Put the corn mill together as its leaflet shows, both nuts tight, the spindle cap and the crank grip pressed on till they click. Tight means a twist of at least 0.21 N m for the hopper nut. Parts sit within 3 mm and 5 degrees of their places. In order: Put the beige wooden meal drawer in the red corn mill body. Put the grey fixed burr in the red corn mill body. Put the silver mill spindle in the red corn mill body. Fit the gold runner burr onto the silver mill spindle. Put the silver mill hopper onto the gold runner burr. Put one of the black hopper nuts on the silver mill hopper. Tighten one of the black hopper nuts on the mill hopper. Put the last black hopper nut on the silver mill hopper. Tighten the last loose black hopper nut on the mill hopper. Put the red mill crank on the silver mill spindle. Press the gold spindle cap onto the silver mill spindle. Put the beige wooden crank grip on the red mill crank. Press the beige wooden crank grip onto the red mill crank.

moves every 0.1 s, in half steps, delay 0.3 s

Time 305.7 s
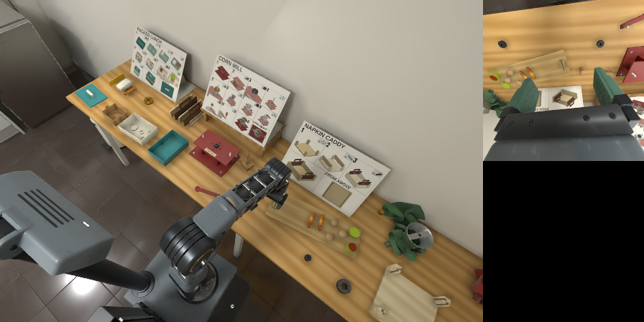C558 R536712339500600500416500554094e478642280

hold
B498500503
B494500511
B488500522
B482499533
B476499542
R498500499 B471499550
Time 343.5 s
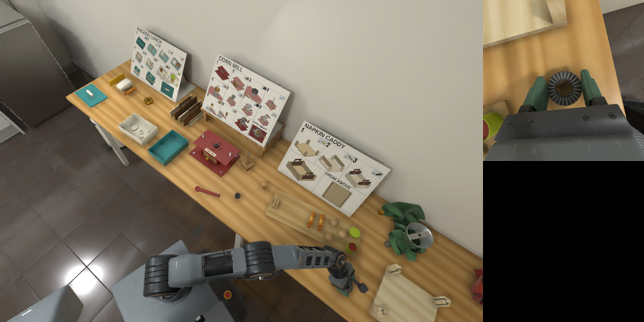C558 R624772269552573455435500424055e523697283

hold
hold
hold
hold
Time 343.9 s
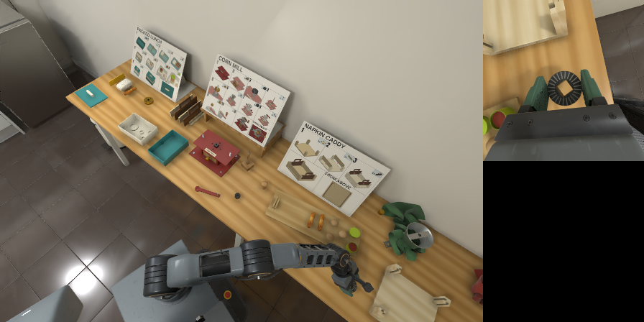C558 R624765269551573455435500424055e521693282

R492496514
R483494532502500501500
R469488559506502502500
R455486579506504502500
R442482591506506502500
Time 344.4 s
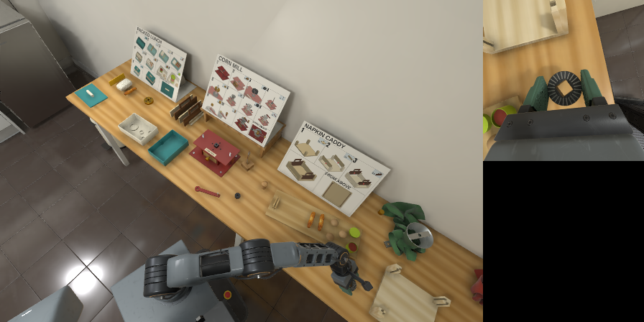C558 R623765271551573455435500424055e521692283

R436482591505506504500
R427482590505506504500
R422482586505506504500
R418480582503506503500
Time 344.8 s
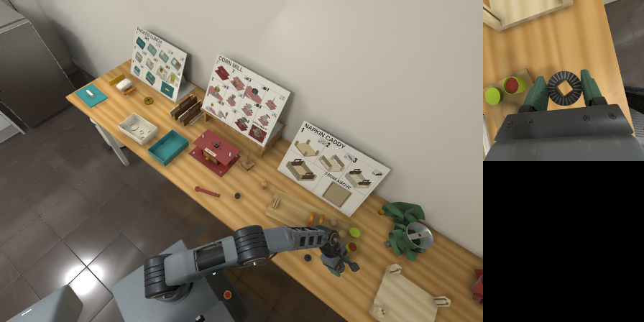C558 R614762286550575457433502426055e516685290

R413480576503506503500
R412482567501506503500
R417484556501506503500
R438488540
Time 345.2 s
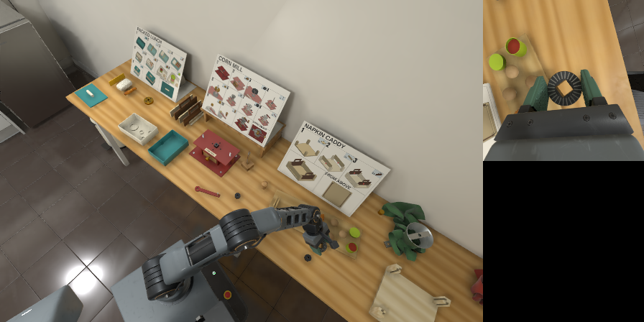C558 R595758307546578457429503429055e508675298

R459492523499502502500
R481496510499502502500
R495498502
hold
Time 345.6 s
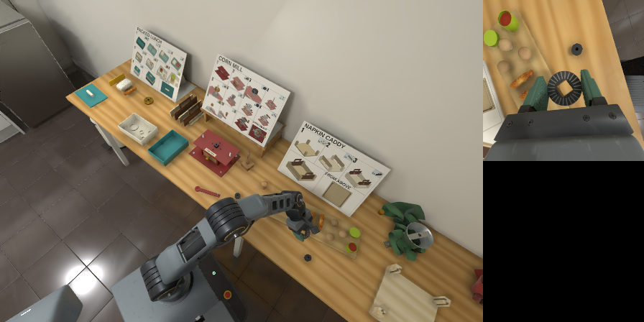C558 R580755318544579457427503431055e499668303

hold
hold
B506500498
B516500495
B527500491
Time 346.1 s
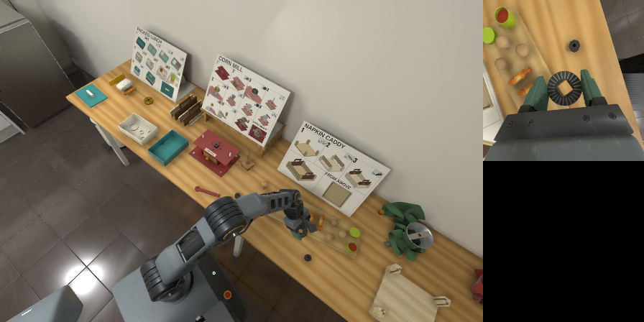C558 R578755319543579456427502432055e498667304

B537500488
B546499484
B553499481
B559499481
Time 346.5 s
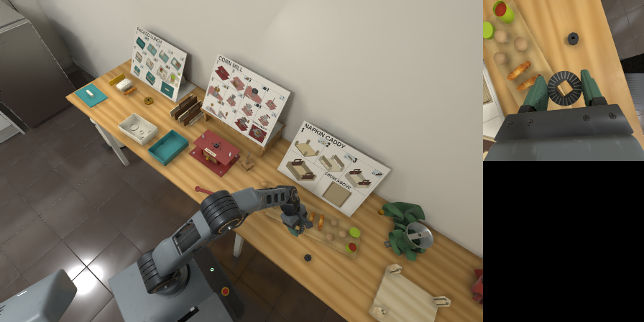C558 R574755324542579456426502433055e494667309

B564499480
B565499479
R501498498 B566499478
B565499479
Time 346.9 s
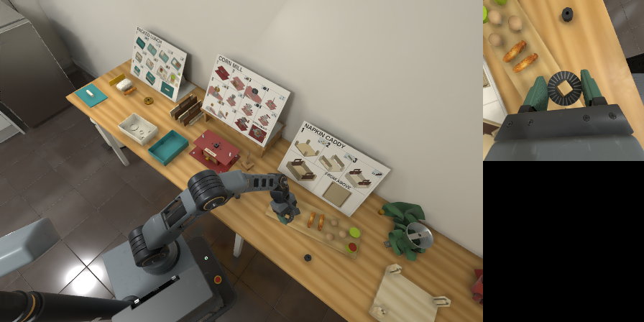C558 R564755337539579453422502438055e484667325

B560499480
B554499482
R500498500 B547499484
B538499488
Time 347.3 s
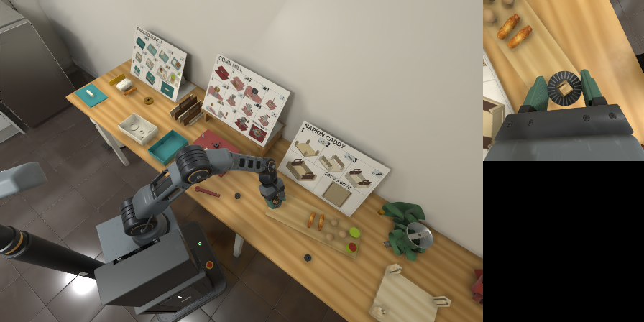C558 R552755353536579451418502443055e471667347

B528499492
B517500496
hold
hold
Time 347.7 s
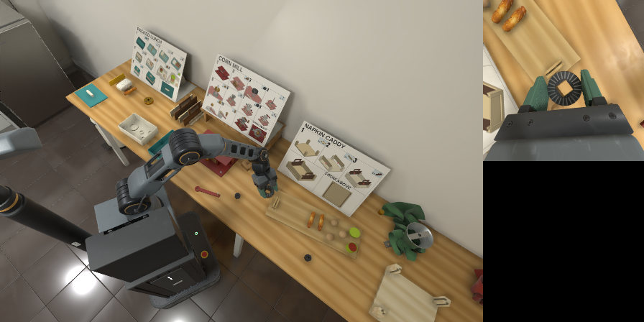C558 R545754364534579449415502447055e463667363

hold
hold
hold
hold
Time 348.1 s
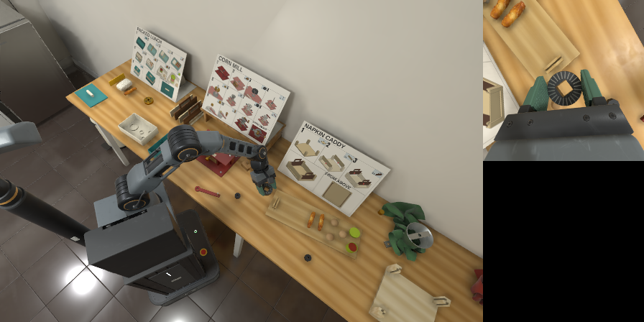C558 R544755366534579449415502447055e462667367

hold
hold
hold
hold
R497488503500502500500
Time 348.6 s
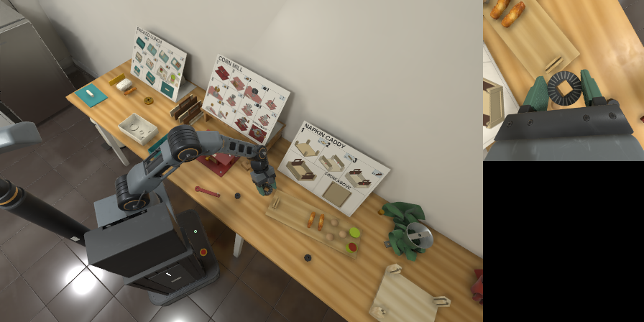C558 R544755366534579449415502447055e462667367

R489478507499504502500
R472474517497510507500
R452476531494520515500
R428478548490526520500
R410482558489530524500
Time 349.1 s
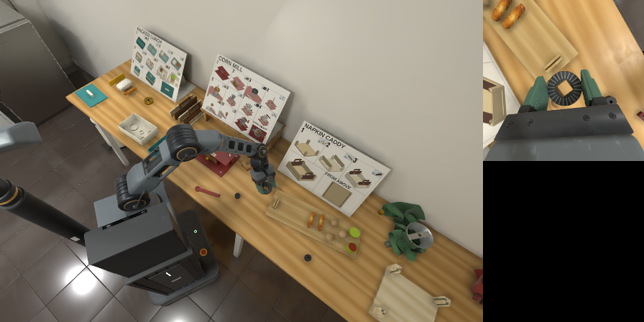C558 R542752367531579448414500449055e461666367

R406484567488526521500
R411490575486518514500
R418494582485510507500
R424498587485504499500
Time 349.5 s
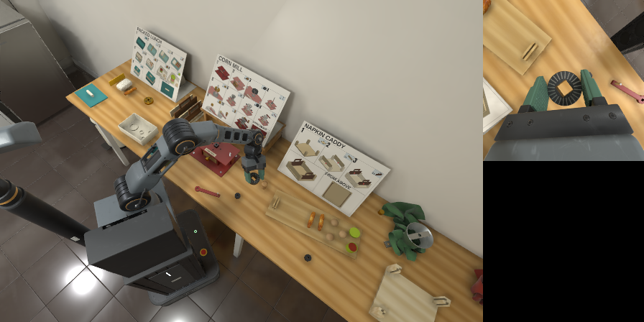C558 R526747378509578439407484467055e458666372

R428502588488498493500
R428504588489494489500
R428504593493492485500
R432504594498490482500
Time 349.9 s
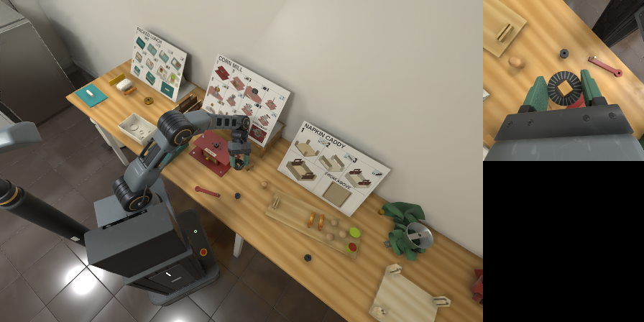C558 R509746396503572430406479475055e453667382

R432504594503488482500
R434506588504488484500
R444512573505488487500
R459520553506492489500
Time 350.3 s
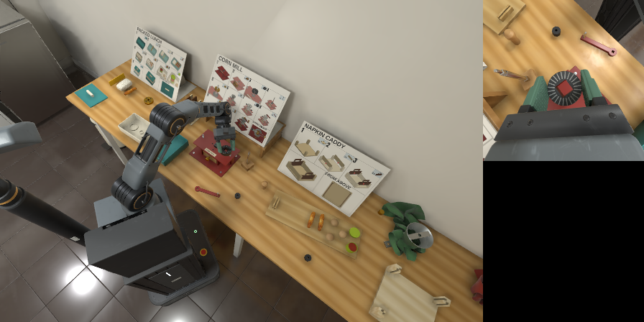C558 R494747416516568428406489469055e444669393

R475524527504496495500
R489524511501498498500
R497516503
hold
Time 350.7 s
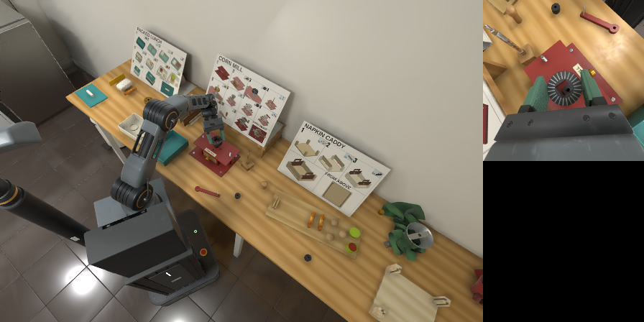C558 R483751431528568432408500462055e436671400

hold
hold
hold
hold
hold
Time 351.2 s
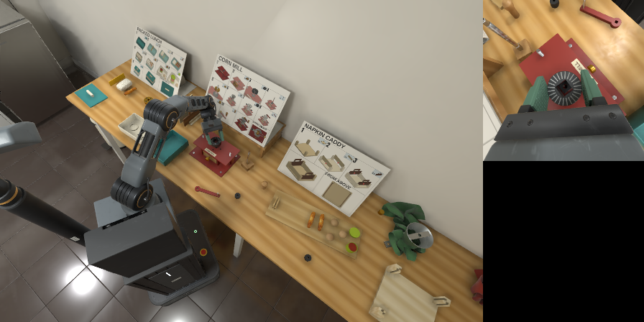C558 R482754431528568432408500461055e436673402

R503508497
R504518495501500498500
R503522497
R503520499
R501512498
hold
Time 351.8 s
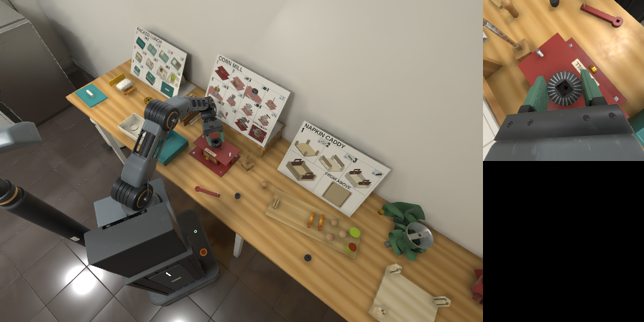C558 R482756431529568432408500461055e436674402

hold
R500502500
R502508501
R502510501
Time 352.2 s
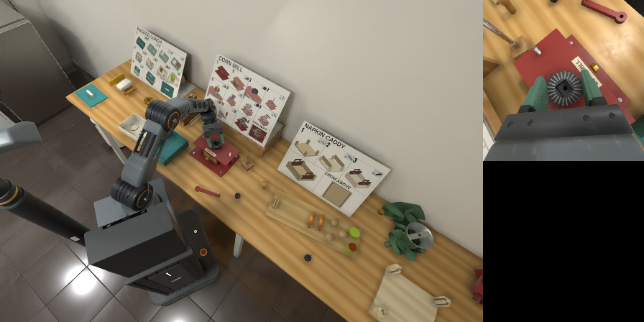C558 R482758431529568433408501461055e437675403

R501508498
R501506498
hold
hold
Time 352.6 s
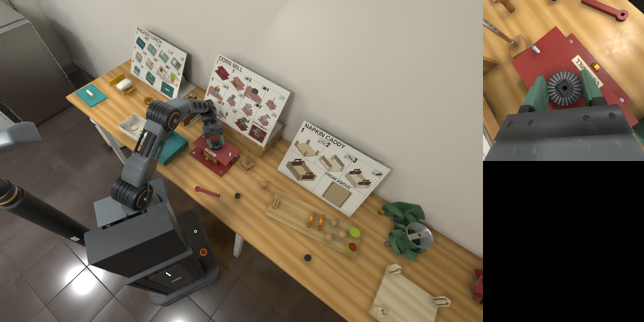C558 R483760431529568433408501461055e437676404

R501504498500500500515
hold
hold
hold
hold
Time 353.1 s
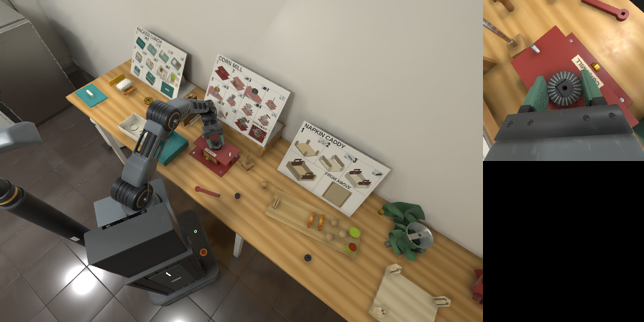C558 R483760431528568433408500461055e437676404

hold
R500500500
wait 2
R500486500
R503470499502500501500
R512460496507508503500
